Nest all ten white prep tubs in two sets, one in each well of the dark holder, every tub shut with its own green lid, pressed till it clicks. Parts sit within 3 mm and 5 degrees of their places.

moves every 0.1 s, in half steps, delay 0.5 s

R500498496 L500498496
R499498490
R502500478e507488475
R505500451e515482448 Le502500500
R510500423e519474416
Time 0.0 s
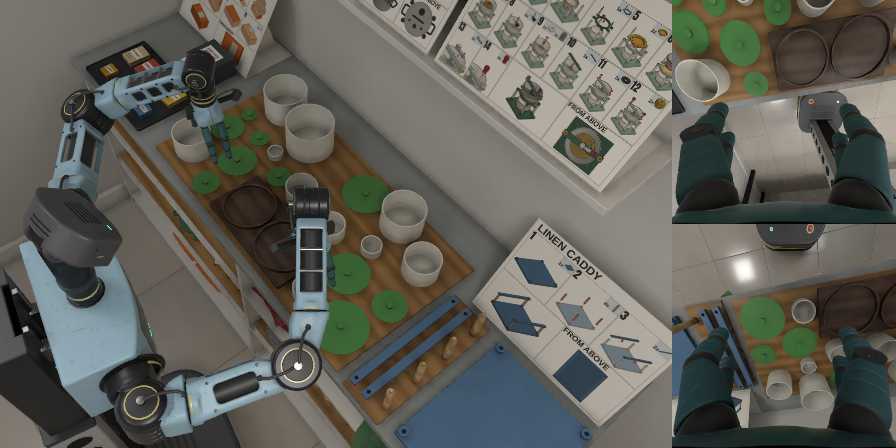C556 R494804428500600500452500588112t519434631i519566631m481566631r481434631e488779358 L430798512500600500548500412112t519566631i519434631m481434631r481566631e361776507

R513498398e517472394
R516496384e509462378
R515498378e499456373
R515498376e489462374 L498498498
R515498376e482478383
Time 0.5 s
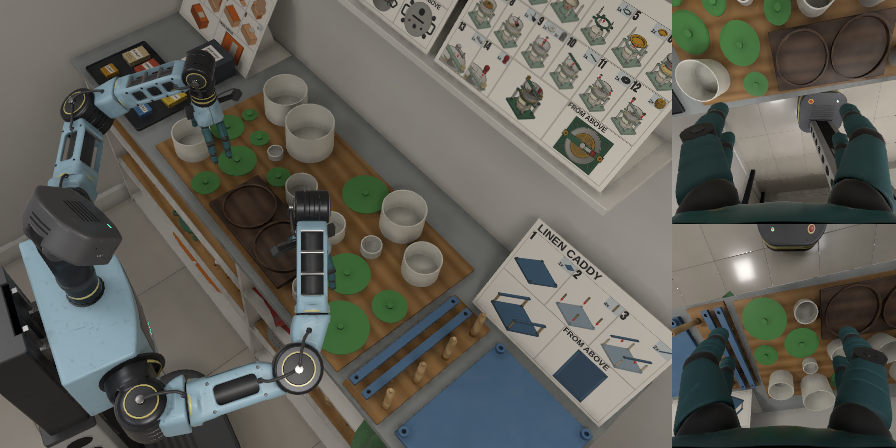C556 R494804425500600500452500588112t519434631i519566631m481566631r481434631e489778354 L430798512500600500548500412112t519566631i519434631m481434631r481566631e361775507

R515498376e474494386
R514500384
R513500398
R510498421
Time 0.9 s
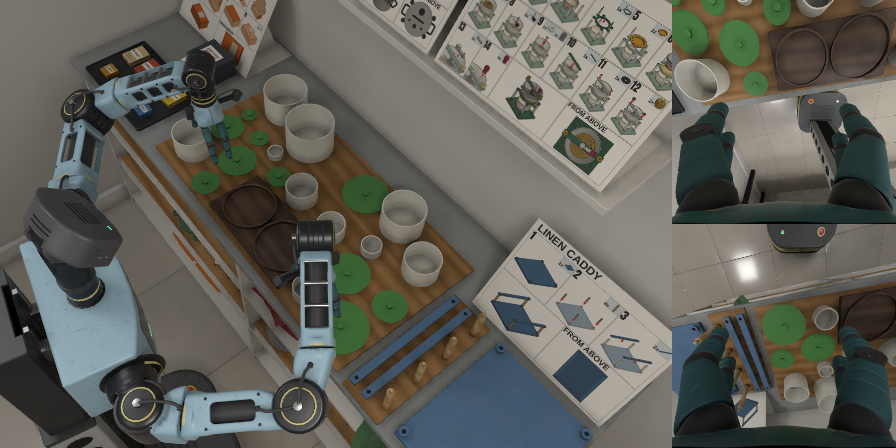C556 R497804407501600501452500588112t519434631i519566631m481566631r481434631e491772334 L430798512500600500548500412112t519566631i519434631m481434631r481566631e361776507

R506498443
R502498466
hold
R499500494
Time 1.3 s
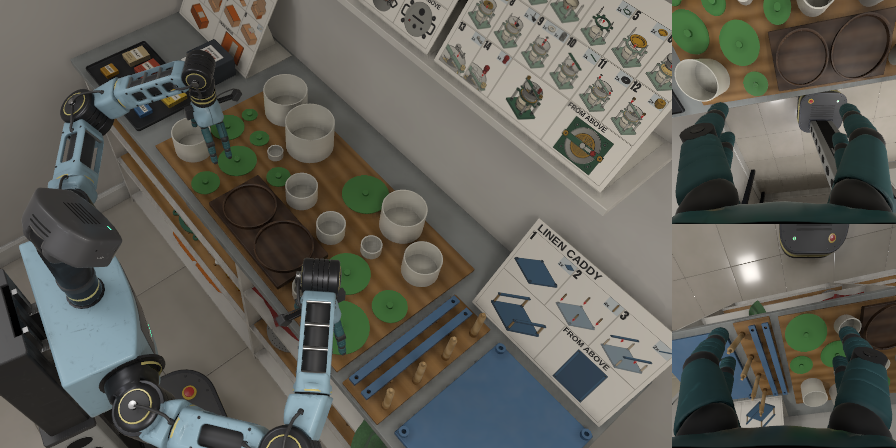C556 R500804386501600501452500588112t519434631i519566631m481566631r481434631e487770313 L430798512500600500548500412112t519566631i519434631m481434631r481566631e361776507

hold
hold
hold
hold
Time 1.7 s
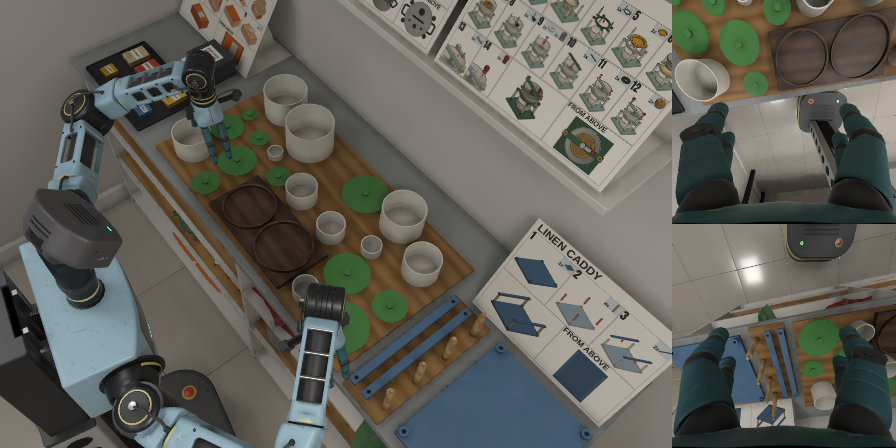C556 R501804375500600501452500588112t519434631i519566631m481566631r481434631e483771304 L430798512500600500548500412112t519566631i519434631m481434631r481566631e361776507

R498498498
R498498496
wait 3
B501500499
B508501492
B519502481
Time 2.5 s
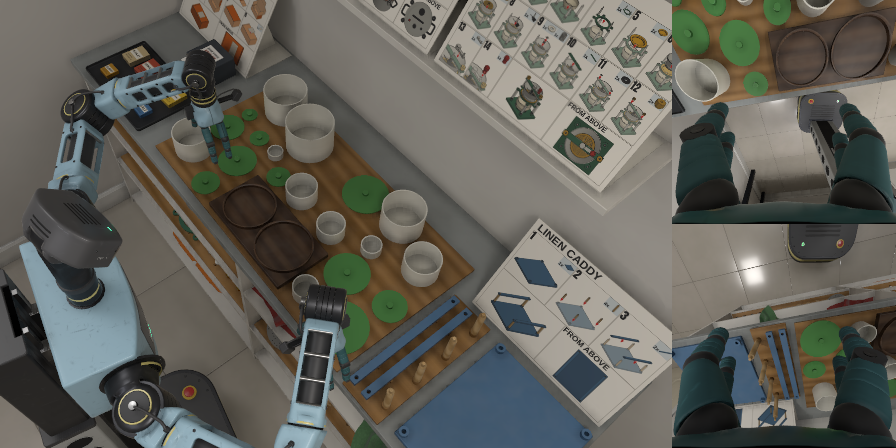C556 R501804374500600500452500588112t519434631i519566631m481566631r481434631e483772303 L430798512500600500548500412112t519566631i519434631m481434631r481566631e361776507

B532504469
B542505460
B548505454
B549504452
B546504455
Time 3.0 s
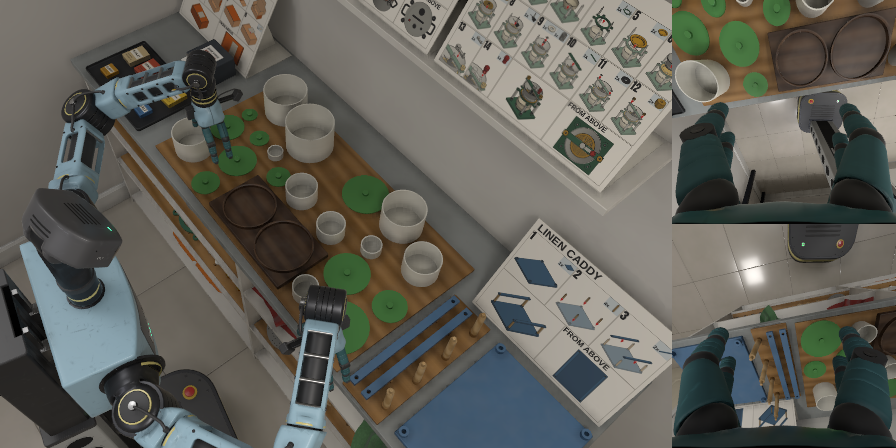C556 R502804374500600500453500588112t519434631i519566631m481566631r481434631e483772303 L431798512500600500547500412112t519566631i519434631m481434631r481566631e363776508

B539504461
R491496495 B530503471
B517502483
hold
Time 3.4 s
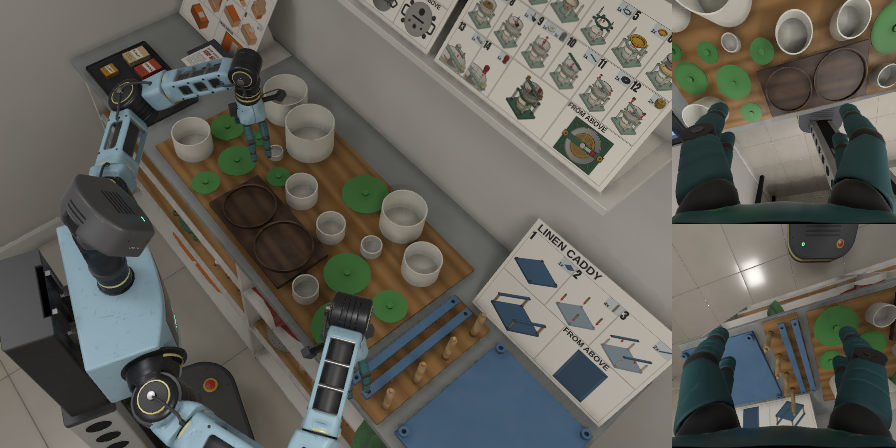C556 R515804370500600500463500593112t519434631i519566631m481566631r481434631e488772301 L460798515500600500537500407112t519566631i519434631m481434631r481566631e391776518

hold
hold
hold
hold
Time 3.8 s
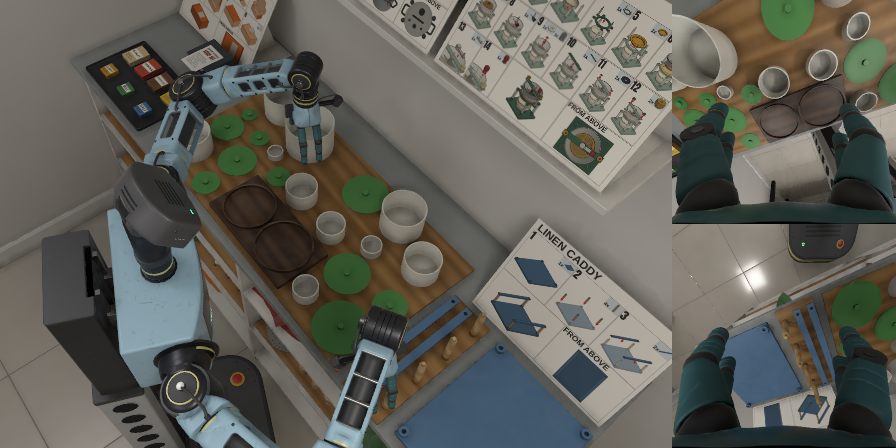C556 R528804363500600500474500597112t519434631i519566631m481566631r481434631e492772298 L490798514500600500526500403112t519566631i519434631m481434631r481566631e421776525

hold
hold
hold
hold
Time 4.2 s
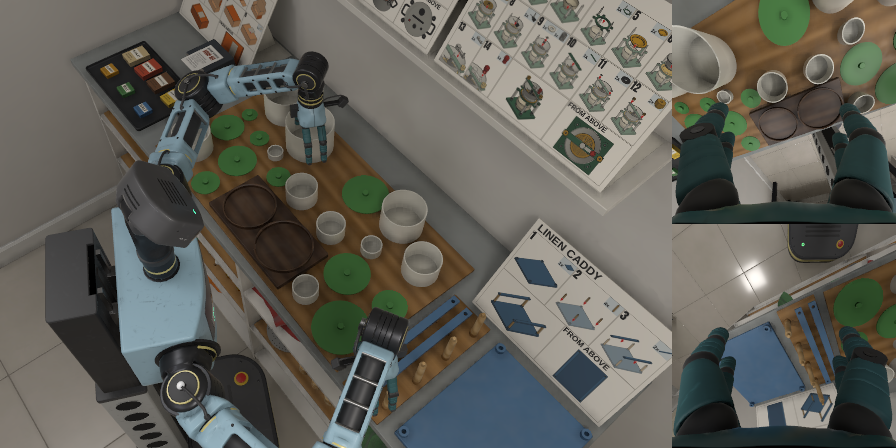C556 R527804362500600500475500597112t519434631i519566631m481566631r481434631e493771298 L491798513500600500525500403112t519566631i519434631m481434631r481566631e424776526

hold
hold
L496502504t500489500i500511500m500511500r500489500
L491506509502500498500t500488500i500512500m500512500r500488500
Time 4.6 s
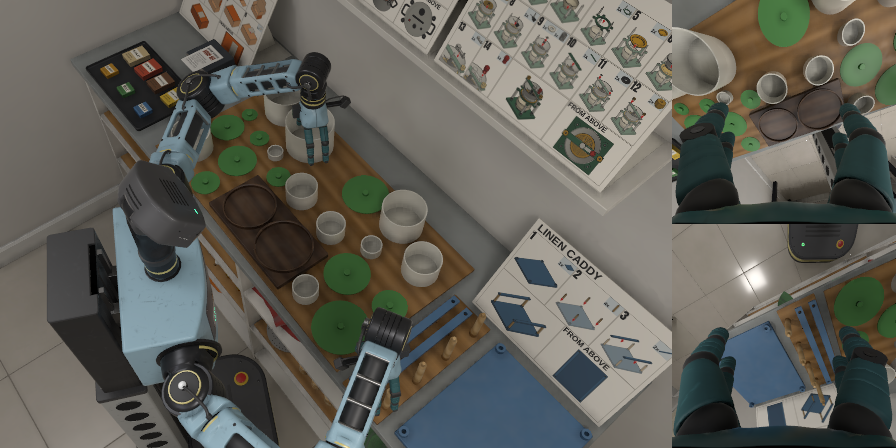C556 R528804363500600500475500597112t519434631i519566631m481566631r481434631e493772298 L492798513500600500525500403112t519566631i519434631m481434631r481566631e424776526

L482514520502500496500t500489500i500511500m500511500r500489500
L477522531501498494500t500489500i500511500m500511500r500489500
L470530543501498492500t500489500i500511500m500511500r500489500
L467536550503498490500t500489500i500511500m500511500r500489500
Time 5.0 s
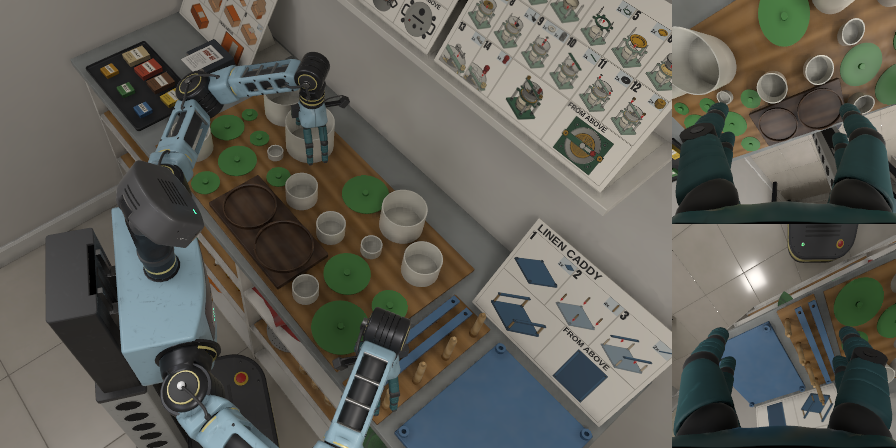C556 R528804362500600500475500597112t519434631i519566631m481566631r481434631e493772298 L492798513500600500525500403112t519566631i519434631m481434631r481566631e424776526

L463540554503498490500t500489500i500511500m500511500r500489500
L464542556503498490500t500489500i500511500m500511500r500489500
L464542556503498490500t500489500i500511500m500511500r500489500
L463544554505498489500t500488500i500511500m500511500r500489500
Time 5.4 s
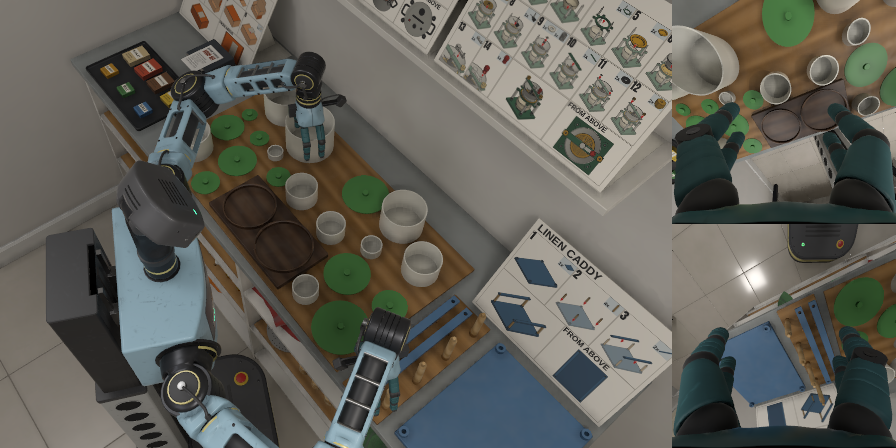C556 R528804362500600500475500597112t519434631i519566631m481566631r481434631e493772298 L490800516502600500525500403089t519552631i519447631m481447631r481553631e420777526

L463544554505498489500t500488500i500512500m500512500r500488500
L461544554505498489500t500487500i500512500m500512500r500488500
L463544554503498490500t500489499i500513499m500513499r500487499
L463544552503498490500t500494499i500512499m500512499r500488499
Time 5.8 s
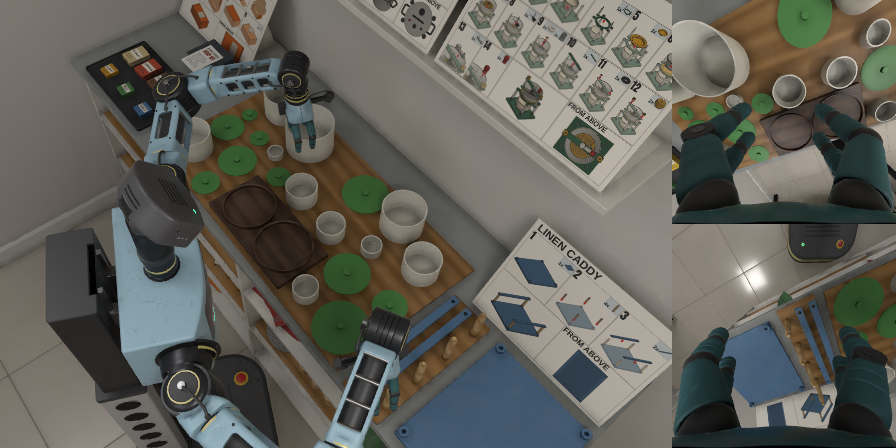C556 R528804363500600500475500597112t519434631i519566631m481566631r481434631e493772298 L485807526508600502526500404062t519538631i519460632m481460632r481540632e408778527

L463546552503498490500t500496500i500506500m500506500r500494500
L465546552505498489500t500499500i500501500m500501500r500499500
L465546552505498489500t500494499i500507498m500507498r500493498
L465546552503498490500t500499500i500501500m500501500r500499500e467506487
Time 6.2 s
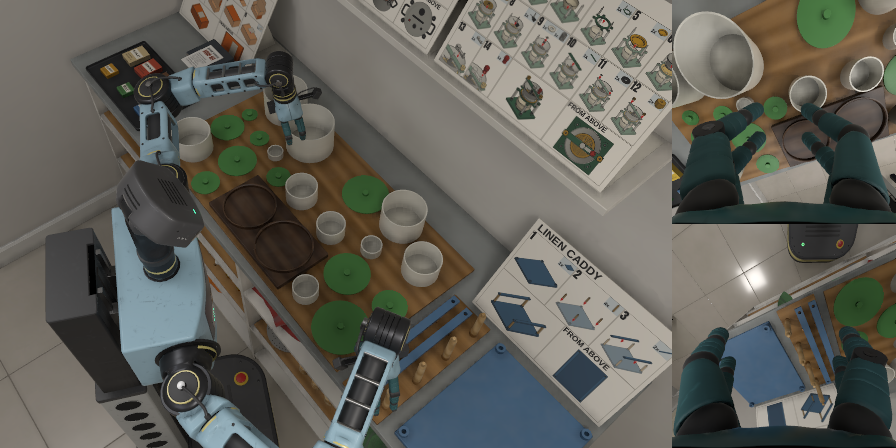C556 R528804363500600500475500597112t519434631i519566631m481566631r481434631e493772298 L479815536514599504528500404034t519523632i519473632m481473632r481527632e397779525

L465548552503498490500t500496499i500507498m500507498r500493498
L465548552503498490500t500502501i500499501m500499501r500501501
L465550550505498489500
L465548550505498489500
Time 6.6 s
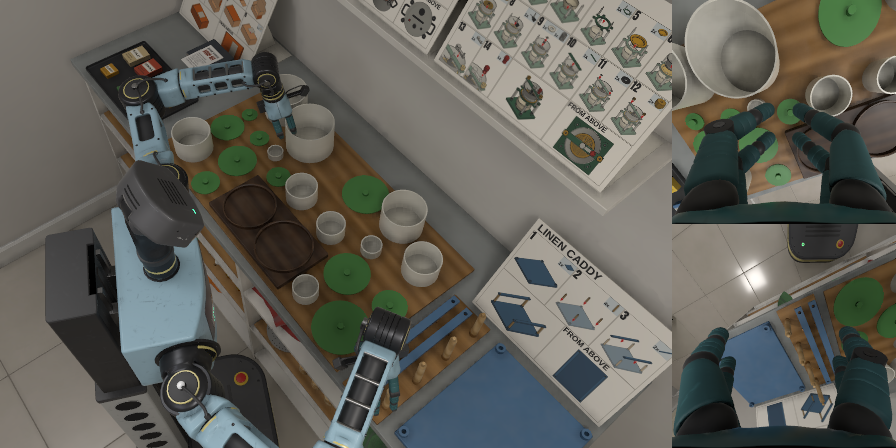C556 R528804363500600500475500597112t519434631i519566631m481566631r481434631e493772298 L473824545520598506529500404018t519516631i519482631m481482631r481518631e388778522

L465548550505498489500t500501500
L465550550505498489500
L465550550505498491500
L467550548503498492500
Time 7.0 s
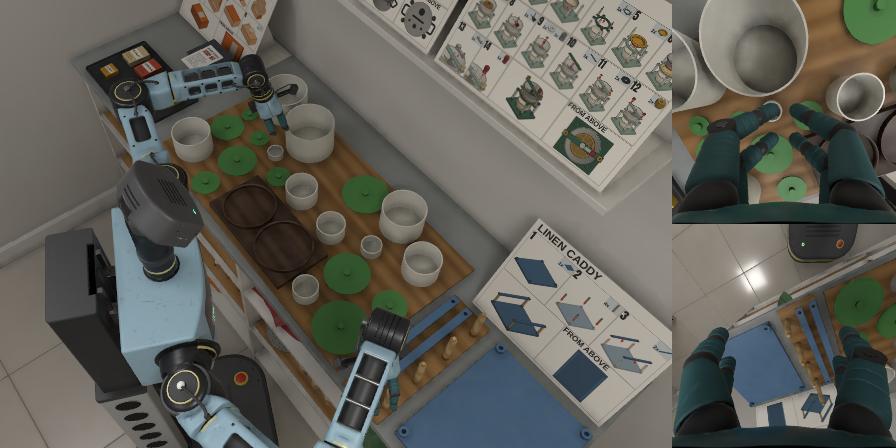C556 R528804363500600500475500597112t519434631i519566631m481566631r481434631e493772298 L467832555526596507530499404010t519513630i519487630m481487630r481513630e383779520

L469550546503498492500
L470548541503498492500
L475544533503498494500
L482538522504500496500
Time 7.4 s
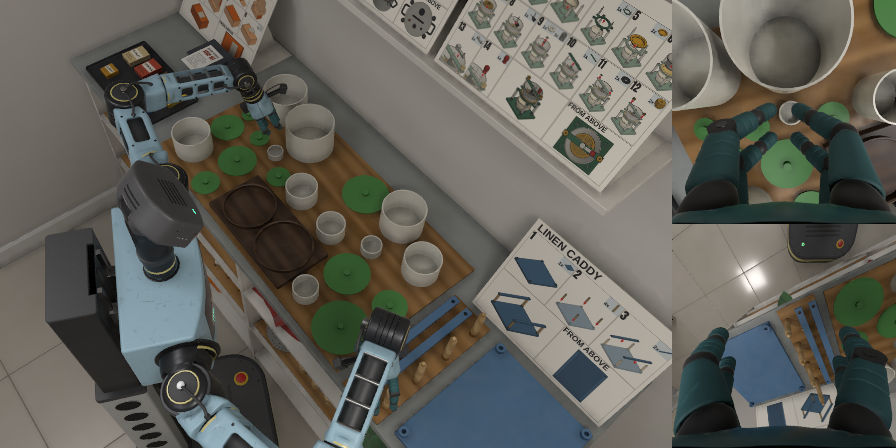C556 R528804363500600500475500597112t519434631i519566631m481566631r481434631e493772298 L462841564532594510531500405014t519515631i519485631m481485631r481515631e380779518

L489528513
L493518507502500498500
hold
L498502500
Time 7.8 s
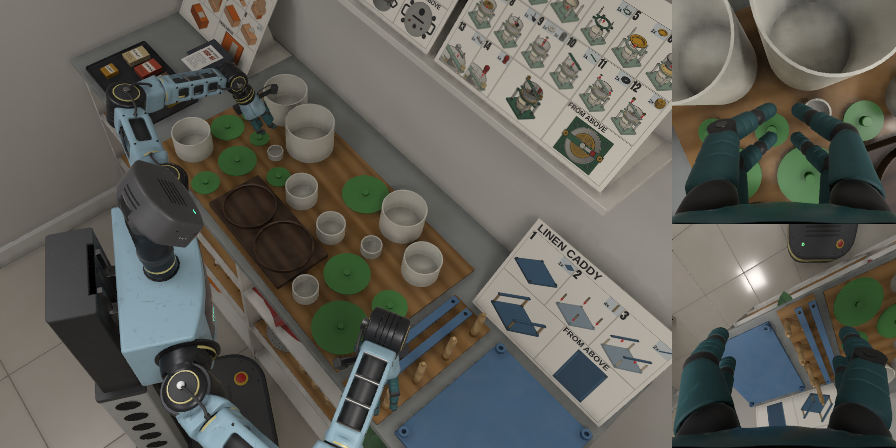C556 R528804363500600500475500597112t519434631i519566631m481566631r481434631e493772298 L457850573536592511531499405015t519515631i519485631m481485631r481515631e380779518

L498500498
hold
hold
hold
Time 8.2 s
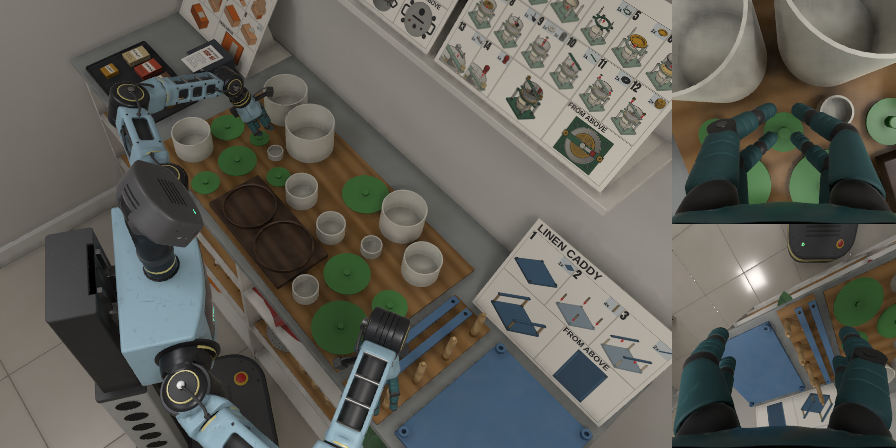C556 R528804363500600500475500597112t519434631i519566631m481566631r481434631e493772298 L454856576538592512531500405015t519515631i519485631m481485631r481515631e381780519

hold
L498496496
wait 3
L500506498
L500514496
